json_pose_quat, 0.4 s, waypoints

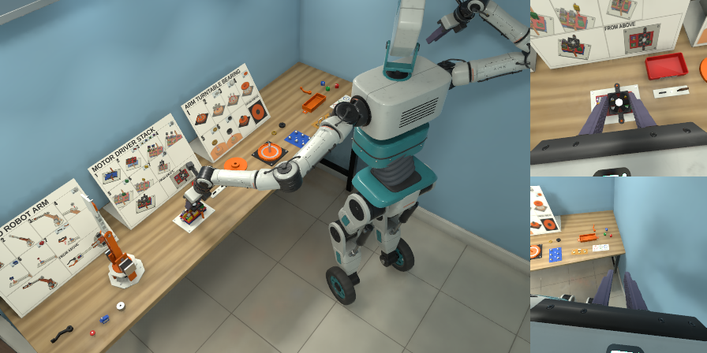R 213 -319 481, 58 0 -82, 1 -100 0, 25. L 269 785 73, 44 17 -88, 36 -93 0, 49. Base. Camera -888 1035 1403, 62 -31 -72, -49 -87 -4
{"right": {"position": [0.213, -0.319, 0.481], "rotation": [0.001, -0.953, -0.003, -0.302], "gripper": 0.025}, "left": {"position": [0.269, 0.785, 0.073], "rotation": [0.047, -0.953, -0.179, -0.239], "gripper": 0.049}, "base": [0.000, 0.000, 0.000]}

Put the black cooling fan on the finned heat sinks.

{"left": {"position": [0.270, 0.785, 0.071], "rotation": [0.046, -0.953, -0.180, -0.238], "gripper": 0.064}}
